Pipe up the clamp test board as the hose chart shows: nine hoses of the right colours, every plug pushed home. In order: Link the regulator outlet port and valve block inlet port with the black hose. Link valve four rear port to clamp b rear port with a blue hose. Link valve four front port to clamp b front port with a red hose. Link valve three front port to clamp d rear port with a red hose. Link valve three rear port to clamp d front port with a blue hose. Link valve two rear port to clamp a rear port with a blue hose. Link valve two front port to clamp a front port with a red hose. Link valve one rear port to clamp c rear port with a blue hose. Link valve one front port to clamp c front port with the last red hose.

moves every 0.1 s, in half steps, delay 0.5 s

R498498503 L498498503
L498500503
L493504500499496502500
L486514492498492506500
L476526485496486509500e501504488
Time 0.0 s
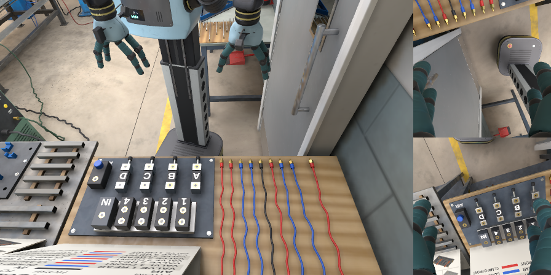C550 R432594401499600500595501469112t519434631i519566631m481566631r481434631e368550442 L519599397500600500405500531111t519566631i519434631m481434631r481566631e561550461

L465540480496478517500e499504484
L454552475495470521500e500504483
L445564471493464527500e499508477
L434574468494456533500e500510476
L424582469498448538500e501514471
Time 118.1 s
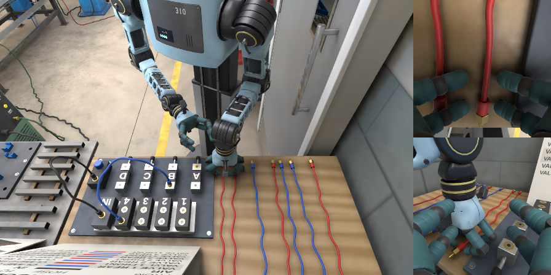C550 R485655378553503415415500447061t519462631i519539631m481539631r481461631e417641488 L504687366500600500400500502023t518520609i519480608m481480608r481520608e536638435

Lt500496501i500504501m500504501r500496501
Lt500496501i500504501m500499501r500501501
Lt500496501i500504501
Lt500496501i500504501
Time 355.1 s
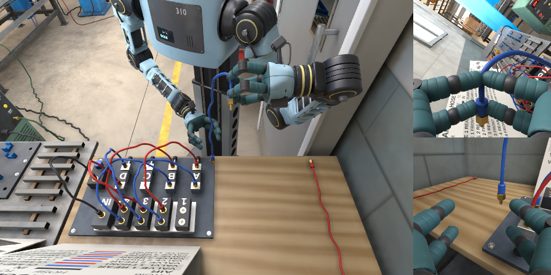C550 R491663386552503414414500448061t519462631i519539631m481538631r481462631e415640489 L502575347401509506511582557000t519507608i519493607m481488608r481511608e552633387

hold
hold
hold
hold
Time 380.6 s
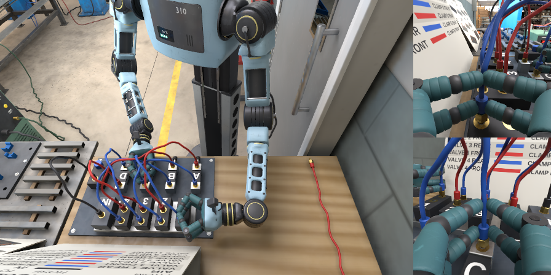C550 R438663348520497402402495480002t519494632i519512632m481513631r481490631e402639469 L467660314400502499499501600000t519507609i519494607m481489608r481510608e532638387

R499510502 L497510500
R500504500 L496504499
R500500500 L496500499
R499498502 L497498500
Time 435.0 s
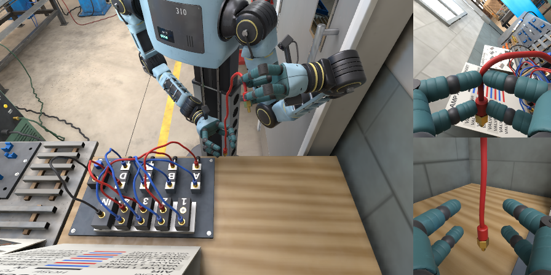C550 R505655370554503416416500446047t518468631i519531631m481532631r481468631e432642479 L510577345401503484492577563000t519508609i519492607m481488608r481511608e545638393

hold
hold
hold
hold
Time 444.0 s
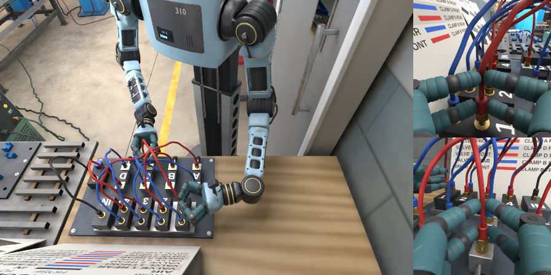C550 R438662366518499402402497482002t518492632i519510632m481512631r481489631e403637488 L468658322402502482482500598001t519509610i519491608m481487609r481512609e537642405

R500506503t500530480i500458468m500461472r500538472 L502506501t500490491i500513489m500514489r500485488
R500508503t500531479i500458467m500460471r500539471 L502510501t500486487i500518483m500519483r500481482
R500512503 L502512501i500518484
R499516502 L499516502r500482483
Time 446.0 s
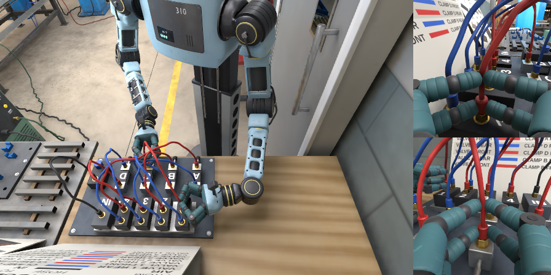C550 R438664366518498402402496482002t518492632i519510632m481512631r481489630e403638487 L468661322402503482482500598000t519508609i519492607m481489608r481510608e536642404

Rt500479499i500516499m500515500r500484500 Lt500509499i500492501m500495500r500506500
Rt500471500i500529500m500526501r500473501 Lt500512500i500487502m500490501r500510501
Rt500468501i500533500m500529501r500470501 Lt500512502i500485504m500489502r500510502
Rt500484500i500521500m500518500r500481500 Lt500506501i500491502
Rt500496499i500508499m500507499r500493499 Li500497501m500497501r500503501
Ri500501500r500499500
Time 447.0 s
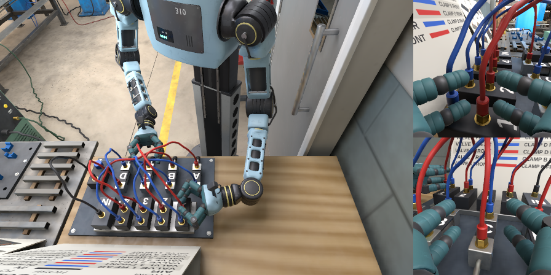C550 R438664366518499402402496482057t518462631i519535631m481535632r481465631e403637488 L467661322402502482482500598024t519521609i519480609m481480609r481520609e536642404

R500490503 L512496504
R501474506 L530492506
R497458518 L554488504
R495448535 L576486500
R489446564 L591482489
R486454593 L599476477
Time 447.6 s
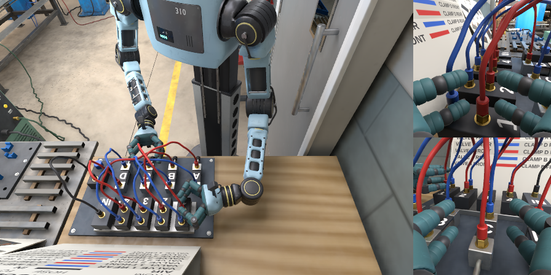C550 R438664366518499402402496482061t518462631i519539631m481539631r481461631e403637488 L467661322402502482482500598026t519521609i519479609m481479609r481521610e536642404

R483464611 L592466470
R484474616 L578456472
R485480604497502500500e449430565 L561448479
R489484588 L546446486
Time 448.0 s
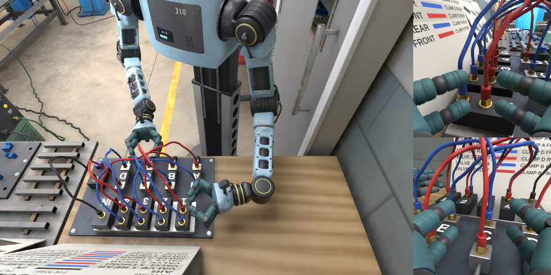C550 R437658370518499402402497482061t518462631i519539631m481539631r481462631e404636492 L477659322402503482482500598026t519521609i519479609m481479609r481521610e540641406

R492490563 L532456493
L517474497
R498498513
hold
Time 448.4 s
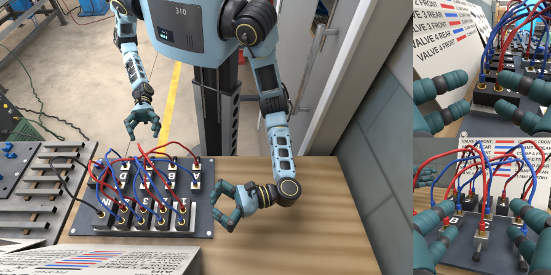C550 R434652388518500402402496482061t518462631i519539631m481539631r481462631e399627507 L492653317402502482482500598026t519521609i519479609m481479609r481521610e547639402

L499498502
hold
hold
hold
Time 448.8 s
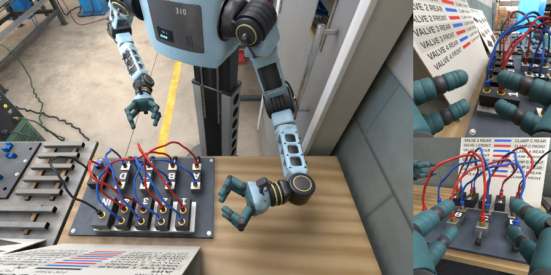C550 R433650398518499402402496482061t518462631i519539631m481539631r481462631e393618514 L498647316402502482482500598026t519521609i519479609m481479609r481521610e551637401

hold
hold
hold
hold
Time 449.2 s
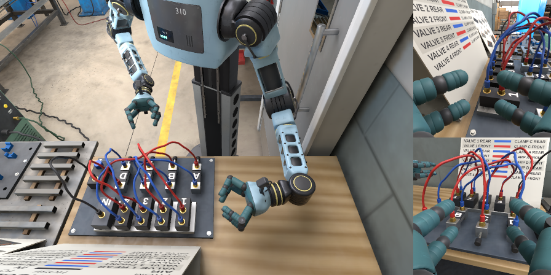C550 R433650398517499402402496483061t518462631i519539631m481539631r481462631e393618514 L498647315402502482482500598026t519521609i519479609m481479609r481521610e551637401

hold
hold
hold
hold
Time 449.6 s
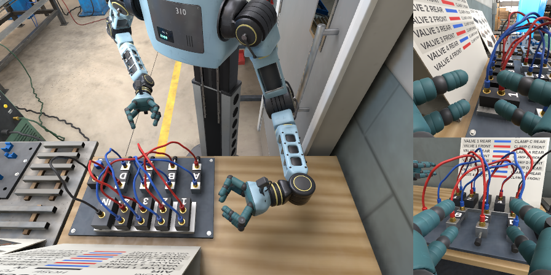C550 R433650398517499402402496483061t518462631i519539631m481539631r481462631e393618514 L497647315402502482482500598026t519521609i519479609m481479609r481521610e551637401

done
